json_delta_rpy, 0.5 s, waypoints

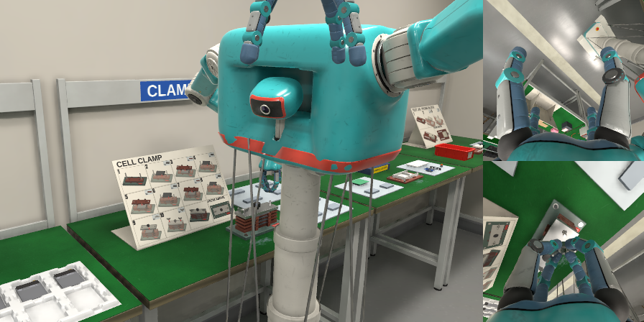R -256 -352 139, 0 0 -100, 19 98 0, 11, tips 0 -12 123, 12 0 123, 0 12 123, -12 0 123. L 427 336 615, 0 0 -100, 0 -100 0, 126, tips 0 73 123, 73 0 123, 0 -73 123, -73 0 123. Base. Camera 778 636 614, -65 -72 -25, -75 67 2

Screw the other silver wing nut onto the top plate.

{"right": {"position": {"x": -0.6, "y": 2.9, "z": -26.1}, "rotation": {"roll": 0.0, "pitch": 0.0, "yaw": -0.6}, "grip": 0.00, "thumb": {"thumb_x": 0.0, "thumb_y": 9.6, "thumb_z": -5.3}, "index": {"index_x": -17.6, "index_y": 0.0, "index_z": -10.4}, "middle": {"middle_x": 0.0, "middle_y": -16.8, "middle_z": -9.8}, "ring": {"ring_x": 16.2, "ring_y": 0.0, "ring_z": -9.0}}, "left": {"position": {"x": 0.1, "y": 0.0, "z": -0.2}}, "base": {"forward": 0.1, "left": 0.0, "turn_left": 0.0}}
